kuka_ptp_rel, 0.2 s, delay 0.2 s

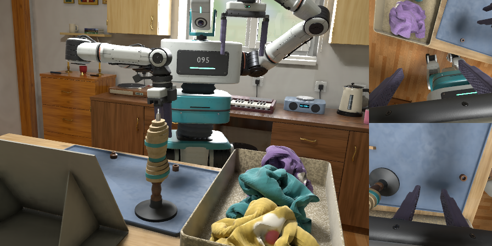R joints 100 45 -95 117 -83 84 8, 401 -149 175, 4 7 -100, -90 44 0, 48. L joints 128 31 -71 103 -44 115 -91, 281 120 455, 0 0 -100, 0 -100 0, 128. Torso joints 392. Base. Camera 1514 -179 514, -96 8 -25, 7 100 4

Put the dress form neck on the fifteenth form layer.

R: PTP_REL {A1 -2.88, A2 -3.14, A3 -2.52, A4 3.33, A5 -4.27, A6 -0.94, A7 6.81}
